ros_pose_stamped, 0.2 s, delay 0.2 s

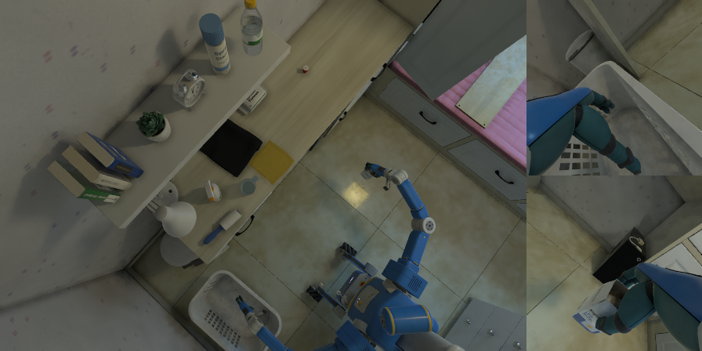R 546 -637 459, 0 0 -100, 100 -8 0, 56, tips 15 11 125, 21 83 125, 4 83 125. L 612 532 257, 0 0 -100, -100 -3 0, 96, tips 15 11 124, 21 -104 125, 4 -104 125. Base. Camera 871 56 2279, 10 -12 -99, -76 -65 0
right_pose: {position: {x: 0.5461, y: -0.6375, z: 0.4595}, orientation: {x: 0.735, y: 0.678, z: -0.001, w: 0.001}}
right_gripper: {position: 0.0565}
right_thumb: {thumb_x: 0.0152, thumb_y: 0.0114, thumb_z: 0.1247}
right_index: {index_x: 0.0211, index_y: 0.0829, index_z: 0.1251}
right_middle: {middle_x: 0.0042, middle_y: 0.0829, middle_z: 0.1252}
left_pose: {position: {x: 0.6120, y: 0.5319, z: 0.2570}, orientation: {x: 0.717, y: -0.697, z: 0.001, w: 0.002}}
left_gripper: {position: 0.0960}
left_thumb: {thumb_x: 0.0151, thumb_y: 0.0107, thumb_z: 0.1235}
left_index: {index_x: 0.0212, index_y: -0.1044, index_z: 0.1247}
left_middle: {middle_x: 0.0041, middle_y: -0.1040, middle_z: 0.1253}
base: {forward: 0.0000, left: 0.0000, turn_left: 0.000}

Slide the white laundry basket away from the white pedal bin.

right_pose: {position: {x: 0.5460, y: -0.6376, z: 0.4595}, orientation: {x: 0.735, y: 0.678, z: -0.001, w: 0.001}}
right_gripper: {position: 0.0420}
right_thumb: {thumb_x: 0.0155, thumb_y: 0.0254, thumb_z: 0.1237}
right_index: {index_x: 0.0217, index_y: 0.0751, index_z: 0.1252}
right_middle: {middle_x: 0.0044, middle_y: 0.0777, middle_z: 0.1241}
left_pose: {position: {x: 0.6121, y: 0.5039, z: 0.2033}, orientation: {x: 0.718, y: -0.697, z: 0.001, w: 0.000}}
left_thumb: {thumb_x: 0.0152, thumb_y: 0.0101, thumb_z: 0.1240}
left_index: {index_x: 0.0212, index_y: -0.1045, index_z: 0.1250}
base: {forward: 0.0000, left: 0.0002, turn_left: 0.000}
